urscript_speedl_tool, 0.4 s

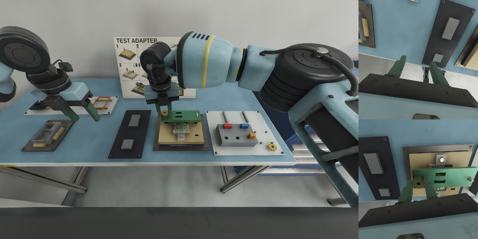R -59 351 332, 0 100 0, 98 0 19, 29. L -314 303 264, 0 100 0, 100 0 1, 62. Base. Head 0 50. Camera 1306, 0 77 64, 100 0 0

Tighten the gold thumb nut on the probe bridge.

speedl(in_tool([0.000, -0.001, 0.000, 0.00, 0.00, 2.13]), a=5) # right
rq_move(255) # right
speedl(in_tool([0.000, 0.000, 0.000, 0.00, 0.00, 0.00]), a=5) # left
rq_move(112) # left
set_base([0.000, 0.000, 0.000])
set_head([0.00, 0.00])
